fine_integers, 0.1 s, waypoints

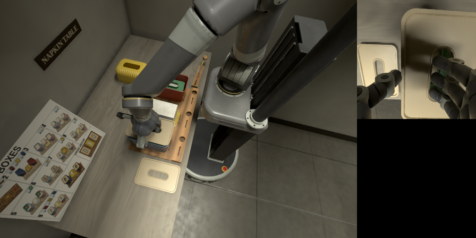R 365 308 172, -1 0 -100, 1 -100 0, 47, tips 0 -36 175, 30 34 178, 0 34 178, -30 34 178. Base. Camera 204 553 836, 7 -48 -88, -96 -26 7
36466,30805,17221,-31411,-175,92,4717,0,-3610,17529,3034,3448,17791,0,3437,17782,-3034,3426,17781,0,0,0

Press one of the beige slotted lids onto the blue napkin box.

36509,30733,16873,-31428,-160,63,3229,0,-2690,17317,3034,2959,17696,0,2947,17686,-3034,2938,17685,-16,12,-9
